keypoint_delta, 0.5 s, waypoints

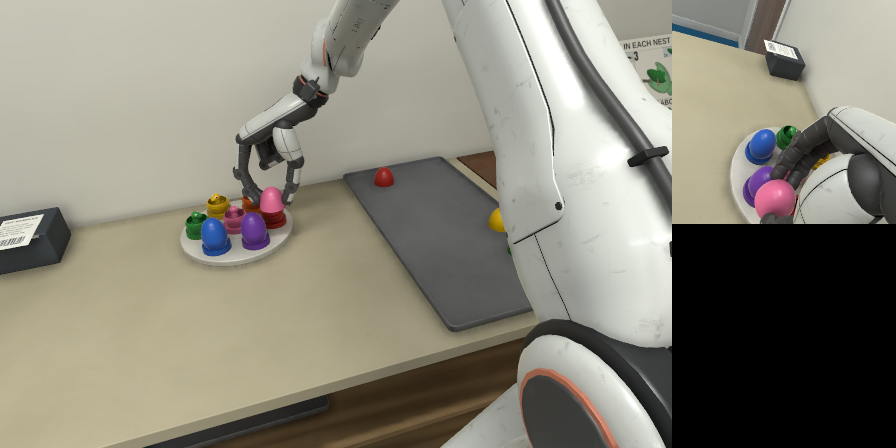R -145 401 728, -3 99 -17, -97 2 26, 37, tips 21 37 176, 33 94 177, 9 96 178, -14 61 79, -31 59 72. Base. Camera 521, -3 55 84, 100 6 0

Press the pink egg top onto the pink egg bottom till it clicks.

R407526554483501507511500499t501512497i499495499m500494498r500500500l501500500 B500500500
